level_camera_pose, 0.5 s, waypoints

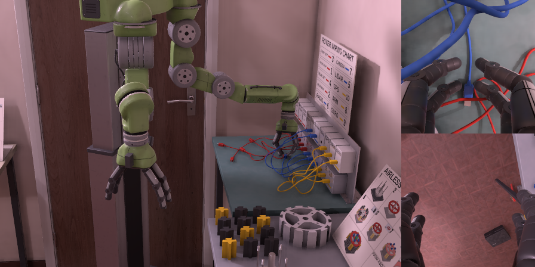R -153 621 1142, 0 100 0, 96 0 -29, 126, tips 18 -74 147, 18 74 147, -18 74 147, -18 -74 147. L 374 880 2019, -4 97 -24, -94 5 33, 17, tips 19 16 147, 18 -17 146, -18 -16 147, -18 17 146. Base. Camera 918, 0 37 93, 100 -1 0
R462655535500600500596500471126t500500500i500500500m500500500r500500500 L594720755496597476406505533017t500500500i500500500m500500500r500500500 B500500500

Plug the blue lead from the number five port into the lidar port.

L594720755496598478406504534020t500502500m500499500r500501500
